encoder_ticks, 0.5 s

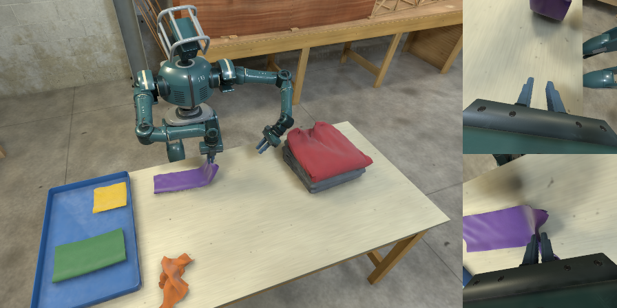R joints 80 9 -87 91 -100 96 -97, 419 17 908, 0 -8 -100, 4 100 -8, 7. L joints 74 76 -89 100 -56 64 -80, 414 290 906, 0 -64 -76, -100 0 0, 26. Torso joints 389. Base. Camera 1403 -185 1938, -68 22 -70, 30 95 0
2957,2154,1059,3083,905,3143,950,7,2889,2915,1037,3183,1416,2777,1136,26,389,0,0,2048

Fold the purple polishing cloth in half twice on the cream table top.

2956,2317,1115,3223,936,3110,930,6,2889,2914,1037,3183,1415,2777,1137,26,389,0,0,2048
